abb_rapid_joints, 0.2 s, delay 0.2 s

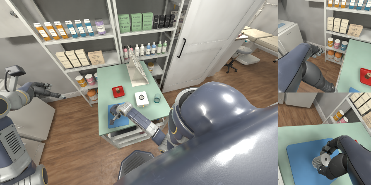R joints 40 -1 -54 96 2 -58 -4, 452 -88 68, 0 0 -100, 95 31 0, 25, tips 15 25 124, 24 66 125, 6 66 125, -10 41 58, -21 40 53. L joints 21 48 -30 108 26 -95 59, 560 114 411, 24 -54 -81, -93 -35 -4, 96, tips 15 12 123, 21 -106 124, 4 -106 125, -13 -107 122, -28 -104 102. Torso joints 765. Base. Head -36 52. Camera 94 -44 760, 50 -37 -79, -59 -81 0
T_ROB_R: MoveAbsJ [39.6,-0.6,-54.3,96.1,2.1,-58.4,-4.2], vmax, fine, tool0;
T_ROB_R: g_MoveTo 25.4;
T_ROB_R: Set_thumb [15.2,25.4,124.4];
T_ROB_R: Set_index [24.0,65.9,125.3];
T_ROB_R: Set_middle [5.6,65.6,125.3];
T_ROB_R: Set_ring [-9.6,40.8,58.0];
T_ROB_R: Set_little [-21.1,39.9,52.6];
T_ROB_L: MoveAbsJ [21.2,48.1,-29.7,107.9,25.8,-94.9,58.7], vmax, fine, tool0;
T_ROB_L: g_MoveTo 96.0;
T_ROB_L: Set_thumb [15.0,12.0,123.1];
T_ROB_L: Set_index [21.1,-105.6,124.2];
T_ROB_L: Set_middle [4.0,-106.2,125.3];
T_ROB_L: Set_ring [-12.6,-106.9,121.5];
T_ROB_L: Set_little [-28.2,-104.4,102.2];
Set_torso [765.0];
Set_base [0.0,0.0,0.0];
Set_head [-36.3,51.7];

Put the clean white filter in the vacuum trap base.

T_ROB_R: MoveAbsJ [38.0,8.1,-52.9,108.7,7.7,-76.1,-0.8], vmax, fine, tool0;
T_ROB_R: g_MoveTo 10.9;
T_ROB_R: Set_thumb [16.2,40.2,121.2];
T_ROB_R: Set_index [22.9,58.1,123.3];
T_ROB_R: Set_middle [5.5,59.1,123.1];
T_ROB_R: Set_ring [-10.5,42.4,55.8];
T_ROB_R: Set_little [-21.1,41.0,50.9];
Set_base [0.1,-0.1,0.0];
Set_head [-36.3,51.6];
